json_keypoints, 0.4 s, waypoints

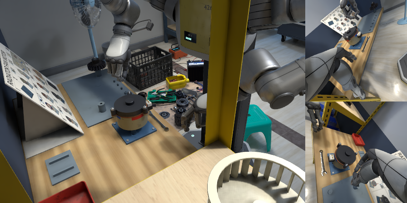R 482 -62 141, 4 -8 -100, 87 49 -1, 0, tips 18 41 122, 19 60 124, 7 48 73, -11 45 65. L 429 265 67, 0 0 -100, -56 83 0, 104, tips 9 10 133, 26 -112 134, 7 -112 135, -11 -43 71. Base. Camera 901 583 553, -53 -63 -56, -72 69 -8
{"right": {"points": [477.0, -51.8, 260.2, 473.1, -66.7, 140.8, 490.6, -56.9, 140.7], "thumb": [18.1, 41.0, 122.1], "index": [19.0, 60.5, 124.0], "middle": [7.0, 47.7, 73.3], "ring": [-11.1, 44.5, 65.3]}, "left": {"points": [429.1, 265.5, 187.0, 393.7, 316.5, 67.1, 463.5, 214.3, 66.9], "thumb": [8.8, 10.1, 132.8], "index": [26.1, -112.0, 134.5], "middle": [6.8, -112.4, 135.1], "ring": [-10.6, -43.3, 71.2]}, "base": [0.0, 0.0, 0.000]}

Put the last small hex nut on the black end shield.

{"right": {"points": [486.2, -23.1, 256.5, 482.5, -37.0, 136.9, 500.1, -26.8, 136.9], "thumb": [17.1, 44.3, 121.3], "index": [19.9, 57.1, 122.1], "middle": [6.9, 47.8, 73.5], "ring": [-11.1, 44.5, 64.8]}, "left": {"points": [428.9, 265.8, 187.2, 393.7, 316.4, 67.2, 463.2, 214.7, 67.2], "thumb": [8.4, 10.3, 133.4], "index": [26.1, -112.1, 134.5], "middle": [7.2, -113.2, 135.5], "ring": [-10.6, -43.3, 71.3]}}
